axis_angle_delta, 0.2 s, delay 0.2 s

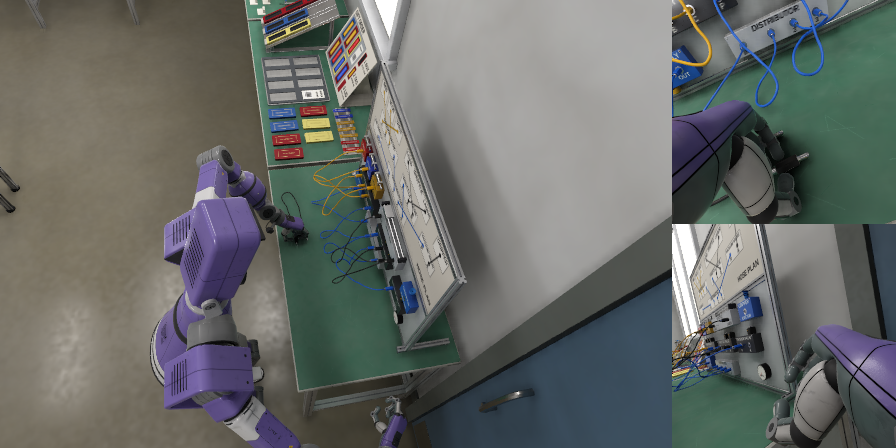R 475 -264 120, -10 86 -50, 80 37 47, 12, tips 18 28 106, 18 66 108, 6 43 74, -10 40 66. L 300 421 -4, 3 -21 -98, -100 -6 -2, 9, tips 18 -30 106, 18 -64 108, 6 -43 74, -10 -40 66. Base. Camera 167 -446 1576, 17 50 -85, 98 -19 8

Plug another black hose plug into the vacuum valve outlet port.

right position: 0.0 0.0 0.0; gripper: 1.2; thumb: 0.0 0.0 0.0; middle: 0.0 0.0 -0.1; ring: 0.0 0.0 -0.1
left position: 0.0 0.0 -0.1; rotation: 0.56 -0.42 0.71 0.2; gripper: 0.0; thumb: 0.0 -0.5 0.0; index: 0.1 0.9 0.0; middle: 0.0 0.0 0.0; ring: 0.0 0.0 0.0
